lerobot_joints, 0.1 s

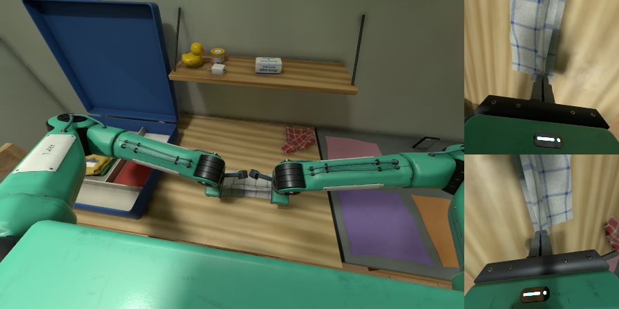R joints 77 35 -106 128 49 -81 10, 438 -101 59, 29 1 -96, 96 0 29, 2. L joints 72 37 -102 129 47 -83 8, 432 108 58, 29 -1 -96, -96 0 -29, 2. Torso joints 644. Base. Head 9 52. Camera 130 11 648, 61 9 -79, 15 -99 0
{"right_j1.pos": 76.7, "right_j2.pos": 34.9, "right_j3.pos": -105.9, "right_j4.pos": 127.7, "right_j5.pos": 49.5, "right_j6.pos": -80.9, "right_j7.pos": 9.9, "right_grip.pos": 2, "left_j1.pos": 72.4, "left_j2.pos": 37.0, "left_j3.pos": -102.1, "left_j4.pos": 129.1, "left_j5.pos": 47.4, "left_j6.pos": -83.4, "left_j7.pos": 7.8, "left_grip.pos": 2, "t1.pos": 643.5, "forward.pos": 0.0, "left.pos": 0.0, "turn_left.pos": 0.0, "pan.pos": 8.7, "tilt.pos": 51.5}

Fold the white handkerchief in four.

{"right_j1.pos": 75.9, "right_j2.pos": 34.3, "right_j3.pos": -107.3, "right_j4.pos": 131.1, "right_j5.pos": 44.1, "right_j6.pos": -84.1, "right_j7.pos": 14.0, "right_grip.pos": 0, "left_j1.pos": 72.4, "left_j2.pos": 36.3, "left_j3.pos": -104.4, "left_j4.pos": 132.6, "left_j5.pos": 42.2, "left_j6.pos": -86.1, "left_j7.pos": 12.1, "left_grip.pos": 0, "t1.pos": 642.9, "forward.pos": 0.0, "left.pos": 0.0, "turn_left.pos": 0.0, "pan.pos": 8.5, "tilt.pos": 51.5}
